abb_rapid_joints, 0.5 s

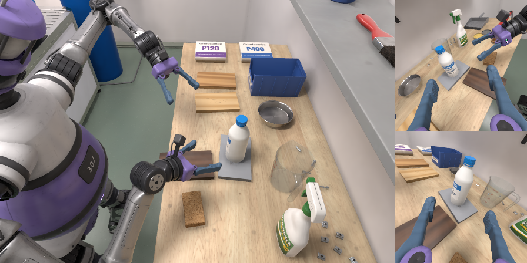R joints 44 21 -45 116 -150 62 22, 540 6 164, 68 63 -39, 68 -73 0, 100. L joints 144 72 -134 132 91 -27 18, 465 196 256, 62 -62 -49, -71 -71 0, 100. Torso joints 249. Camera 532 -440 779, -2 66 -75, 100 3 0
T_ROB_R: MoveAbsJ [44.1,21.0,-45.2,116.5,-149.5,62.3,22.1], vmax, fine, tool0;
T_ROB_R: g_MoveTo 99.6;
T_ROB_L: MoveAbsJ [143.8,72.2,-133.9,131.8,90.9,-26.9,17.8], vmax, fine, tool0;
T_ROB_L: g_MoveTo 100.0;
Set_torso [248.7];

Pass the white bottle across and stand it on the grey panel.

Stop;
